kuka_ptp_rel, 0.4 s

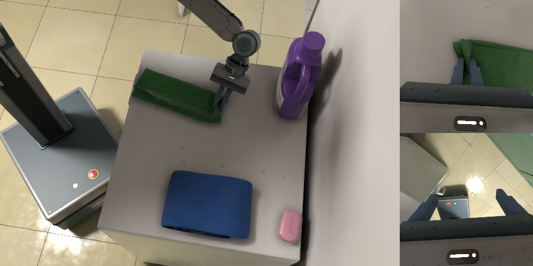R joints 47 0 67 0 -114 0, 724 -240 1085, 0 0 -100, 0 -100 0, 110. L joints 1 42 69 88 -75 -80, 482 484 871, 25 -64 -73, -83 -52 18, 10. Torso joints 931. Camera 902 110 1922, -33 24 -91, 59 81 0

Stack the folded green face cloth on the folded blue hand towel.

R: PTP_REL {A1 0.03, A2 -0.01, A3 -0.07, A4 -0.02, A5 0.03, A6 0.00}
L: PTP_REL {A1 -0.03, A2 0.04, A3 -0.17, A4 0.33, A5 0.05, A6 -0.30}
L: GRIP(4.6)
